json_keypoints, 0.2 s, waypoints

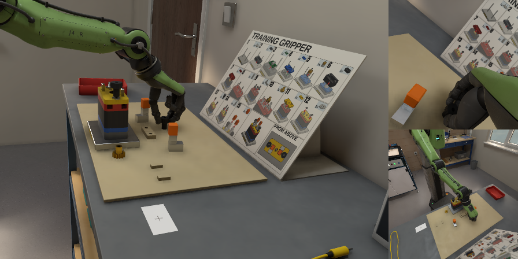R 723 -207 37, 0 0 -100, 99 -12 0, 16, tips 15 29 124, 24 60 125, 6 61 126, -10 43 55. Base. Camera 248 -919 340, 59 73 -36, 80 -60 9
{"arm": {"points": [722.5, -207.7, 156.8, 704.4, -205.3, 36.8, 740.6, -209.5, 36.8], "thumb": [15.2, 29.3, 124.1], "index": [24.0, 60.1, 125.4], "middle": [6.1, 61.4, 125.8], "ring": [-10.1, 42.9, 55.4]}, "base": [0.0, 0.0, 0.000]}

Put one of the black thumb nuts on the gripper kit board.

{"arm": {"points": [722.3, -207.6, 156.3, 698.9, -204.9, 36.3, 745.7, -210.4, 36.3], "thumb": [15.1, 23.6, 124.2], "index": [22.6, 66.7, 125.5], "middle": [6.3, 67.9, 125.8], "ring": [-10.1, 42.9, 56.4]}, "base": [-0.2, 0.0, 0.000]}
